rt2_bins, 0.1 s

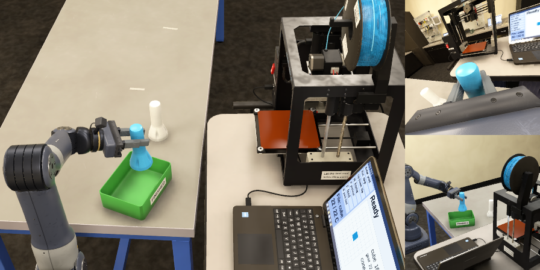R 435 -185 175, 34 -91 -25, -94 -35 0, 38. Camera -753 -400 1260, 74 3 -67, 1 -100 -3

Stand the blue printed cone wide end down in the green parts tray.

0 127 133 119 128 128 128 187
